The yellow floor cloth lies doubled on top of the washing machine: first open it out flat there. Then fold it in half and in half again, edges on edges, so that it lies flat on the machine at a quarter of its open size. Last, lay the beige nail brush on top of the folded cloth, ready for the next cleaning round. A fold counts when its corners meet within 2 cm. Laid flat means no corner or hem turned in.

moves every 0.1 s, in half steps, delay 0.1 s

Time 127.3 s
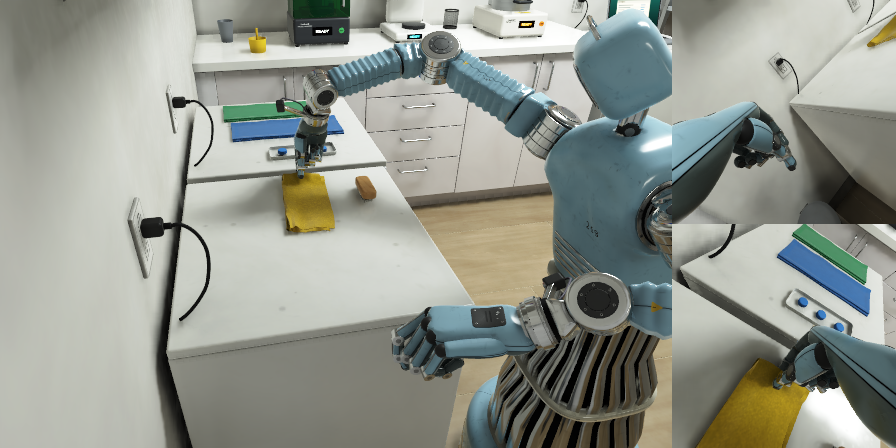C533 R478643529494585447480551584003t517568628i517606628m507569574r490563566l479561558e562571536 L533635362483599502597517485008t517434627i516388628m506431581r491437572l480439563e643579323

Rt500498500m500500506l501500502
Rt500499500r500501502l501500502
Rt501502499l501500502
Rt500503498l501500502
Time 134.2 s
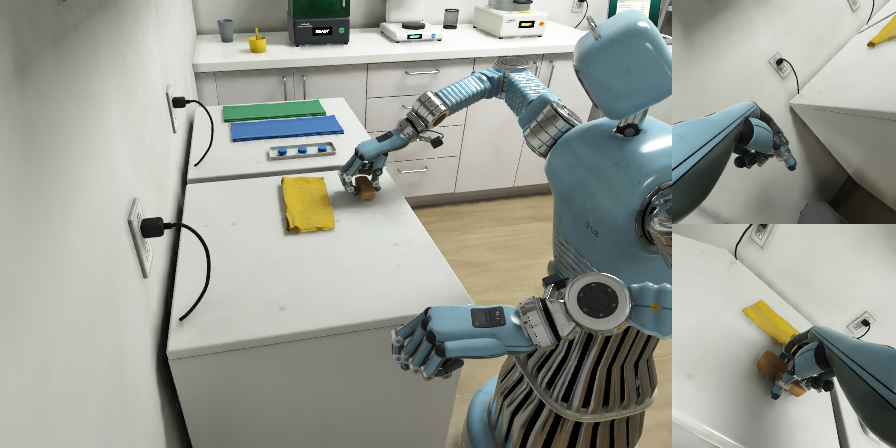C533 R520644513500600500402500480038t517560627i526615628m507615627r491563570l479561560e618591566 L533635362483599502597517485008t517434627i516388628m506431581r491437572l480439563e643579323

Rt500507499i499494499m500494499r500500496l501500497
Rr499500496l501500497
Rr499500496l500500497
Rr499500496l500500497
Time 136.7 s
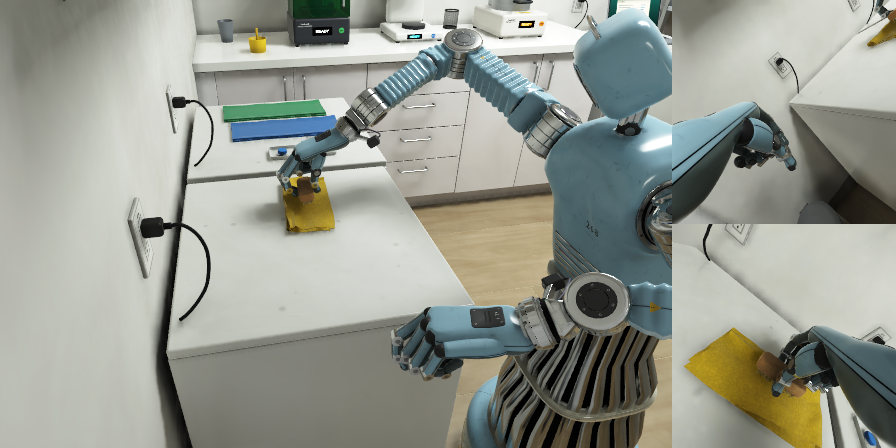C533 R483640501501600500402501483034t516563627i525614628m507614628r491564558l478563551e579572551 L533635362483599502597517485008t517434627i516388628m506431581r491437572l480439563e643579323

R502514501
hold
hold
L499500502m501500500
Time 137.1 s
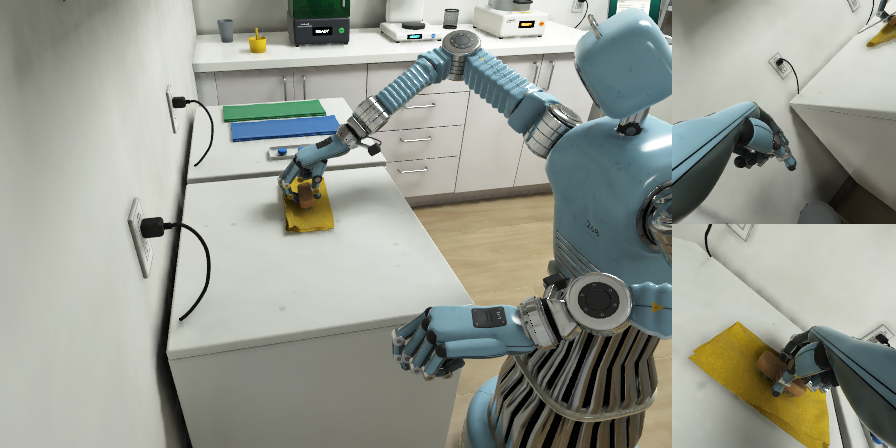C533 R484643501500600500402500483034t516563627i525614628m507614627r491564558l478563551e578573551 L533635362483599502597517485008t517434627i516388628m505431581r491437572l480439563e643578323

hold
hold
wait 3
R500500500500500500500
hold
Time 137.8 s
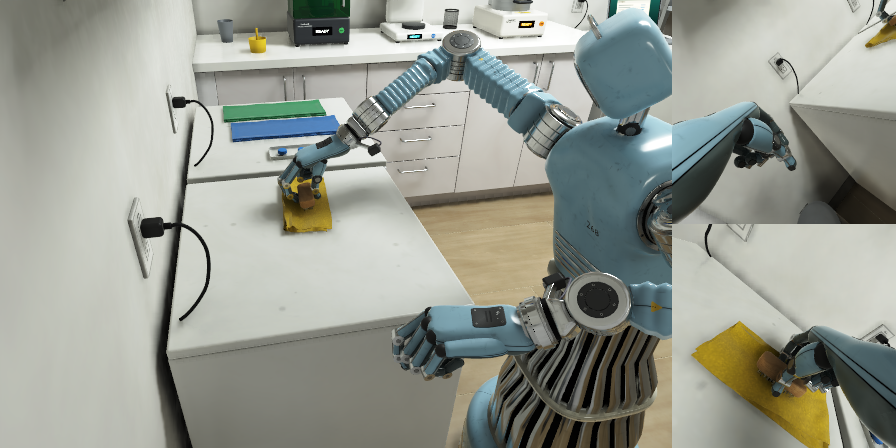C533 R484643501500600500402500483034t516563627i525614628m507614627r491564558l478563551e578573551 L533635362483599502597517485008t517434627i516388628m506430581r491437572l480439563e643578323

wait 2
Rt500504500i500496499m499496499
Rt500501500i500499500m500499500
Rt500499500i500501500m500501500l500500501
Rt500497500i500503500m500503500l500500501
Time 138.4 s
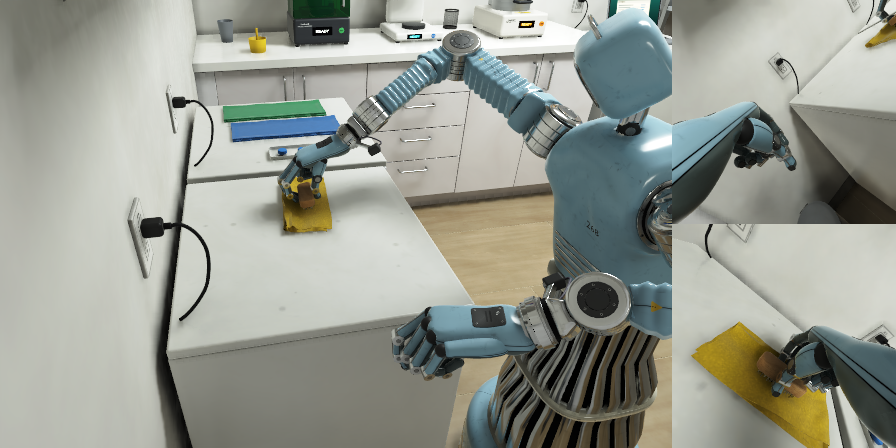C533 R484643501500600500402500483035t516563627i525614628m507614628r491564558l478563551e578573551 L533635362483599502597517485008t517434627i516388628m506430581r491437572l480439563e643578323

Rt500495501i500505500m500505500l500500499
Rt500488501i500513500m500514500r500497504l501498504
Rt500488500i500510500m500511500r500497506l501499504
Rt500494500m500506500r500499508l502499507
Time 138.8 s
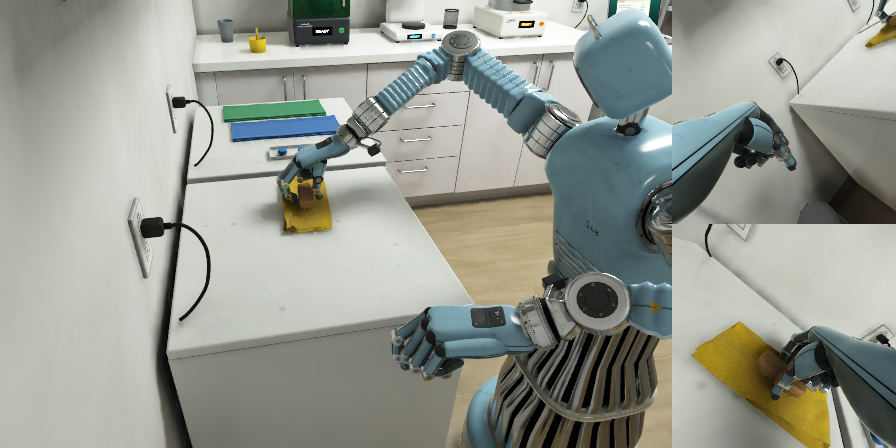C533 R483643501500600500402500483055t516554628i525625628m507625628r491563560l478562554e578573551 L533635362483599502597517485008t517434627i516388628m506430581r491437572l480439563e643578323

R502494501t500500499l500501504
R502462504t500502500m500499500r500500503l500500502
R508430510r500500503l501500502
R524424532499500504500l501500502
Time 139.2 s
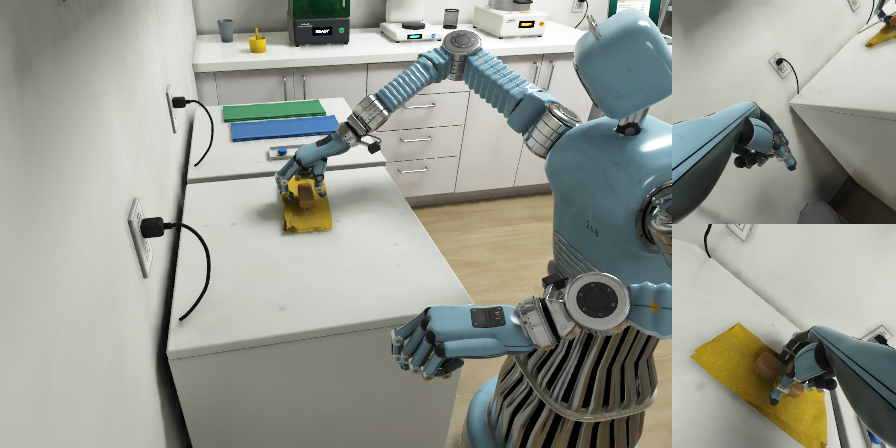C533 R484637501500600500402500483059t516551628i525627628m507627628r491562567l478562559e581572552 L533635362483599502597517485008t517434627i516388628m506430581r491437572l480439563e643578323

R540430552499498509500r500500503
R550438564498496510500r500500503l501500502
R553442568498496510500r500501502
R553444568498498510500l501499501 L501500498
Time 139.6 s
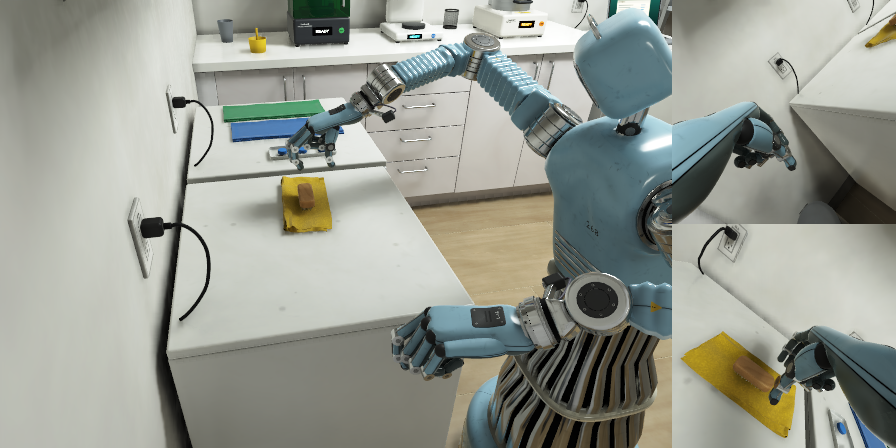C533 R491624511494600499402494482059t516552628i525627628m507627628r491562571l479562561e595576560 L533635362483599502597517485008t517434627i516388628m506430581r491437572l480439563e643579323

R553446568498498510500l501499501e579554526
R551448567499498509500e568554518
R544454560497498508500
R527472535
